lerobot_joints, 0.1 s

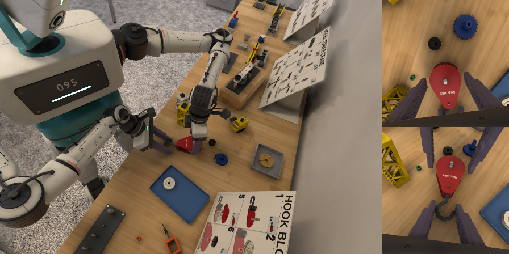R joints 82 -7 -105 113 41 -67 76, 297 207 19, 33 51 -80, 84 -54 0, 42. L joints 70 71 -73 128 84 -93 113, 351 291 46, 0 0 -100, 84 -54 0, 82. Torso joints 263. Base. Camera 617 3 725, -40 39 -83, 61 79 8
{"right_j1.pos": 82.4, "right_j2.pos": -6.8, "right_j3.pos": -105.1, "right_j4.pos": 112.9, "right_j5.pos": 40.8, "right_j6.pos": -66.7, "right_j7.pos": 75.6, "right_grip.pos": 33, "left_j1.pos": 70.4, "left_j2.pos": 70.6, "left_j3.pos": -72.8, "left_j4.pos": 127.5, "left_j5.pos": 84.1, "left_j6.pos": -92.9, "left_j7.pos": 113.0, "left_grip.pos": 64, "t1.pos": 262.6, "forward.pos": 0.0, "left.pos": 0.0, "turn_left.pos": 0.0}

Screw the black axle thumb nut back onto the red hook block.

{"right_j1.pos": 82.4, "right_j2.pos": -6.8, "right_j3.pos": -105.1, "right_j4.pos": 112.9, "right_j5.pos": 40.8, "right_j6.pos": -66.8, "right_j7.pos": 75.7, "right_grip.pos": 27, "left_j1.pos": 70.5, "left_j2.pos": 70.6, "left_j3.pos": -72.7, "left_j4.pos": 127.5, "left_j5.pos": 84.3, "left_j6.pos": -93.0, "left_j7.pos": 113.2, "left_grip.pos": 64, "t1.pos": 262.7, "forward.pos": 0.0, "left.pos": 0.0, "turn_left.pos": 0.0}
